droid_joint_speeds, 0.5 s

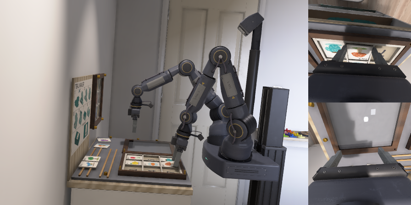R joints -16 45 -21 76 -6 61 4, 565 -197 958, 0 0 -100, -1 100 0, 110. L joints -39 31 -35 135 -23 11 30, 352 168 888, 20 0 -98, -1 100 0, 76. Torso joints 536. Base. Camera 521 1636 1332, -3 -99 -11, -100 2 8

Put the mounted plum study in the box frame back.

[0.04, 0.02, 0.02, -0.04, 0.00, -0.04, -0.06, 0.22, -0.03, -0.06, -0.01, -0.01, 0.00, 0.07, 0.00, 0.18, 0.000, 0.000, 0.000, 0.000]
